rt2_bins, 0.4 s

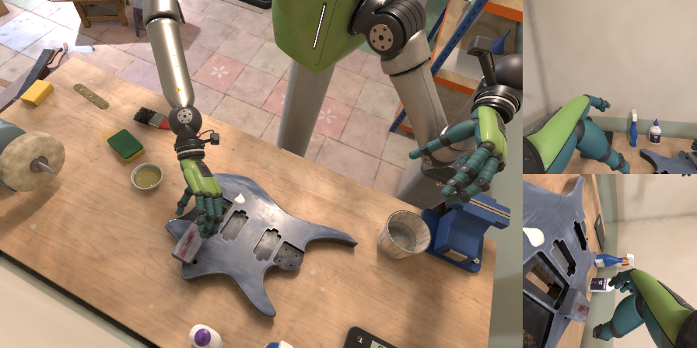R 654 214 135, 70 27 -66, -18 96 19, 81, tips 15 0 125, 21 94 126, 4 98 125, -12 96 122, -28 98 106. L 348 498 371, 72 -23 -66, -61 -67 -43, 96, tips 15 12 123, 23 -106 124, 6 -106 125, -10 -40 66, -21 -39 60. Camera 751 473 788, -38 -33 -86, -73 68 7

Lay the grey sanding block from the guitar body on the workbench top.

0 136 134 122 101 100 159 54 128 129 128 128 128 128 128 126 128 128 127 128 128 128 128 128 128 128 128 128 128 0 128 128 128 128 128 128 128 128 128 128 128 128 128 128 128
